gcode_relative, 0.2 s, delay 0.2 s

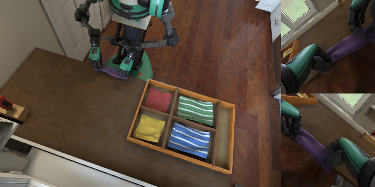R 444 -79 769, 4 16 -99, 98 18 7, 20, tips 15 29 124, 21 65 125, 4 65 125, -13 65 121, -28 67 110. L 440 79 748, 8 -16 -98, -98 17 -11, 0, tips 15 -35 125, 22 -49 125, 4 -51 124, -12 -49 121, -27 -49 110. Base. Camera 1098 355 1764, -47 -8 -88, -30 95 7

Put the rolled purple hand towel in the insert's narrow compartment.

T1 G91 G1 X-2.4 Y1.4 Z4.4 A3.0 B-3.8 C0.3 S55.5
T1 M100 (thumb) 0.0 -1.8 0.1
T1 M100 (index) 0.0 1.9 0.0
T1 M100 (middle) 0.0 2.8 0.0
T1 M100 (ring) 0.0 4.3 0.0
T1 M100 (little) 0.1 3.6 -0.4
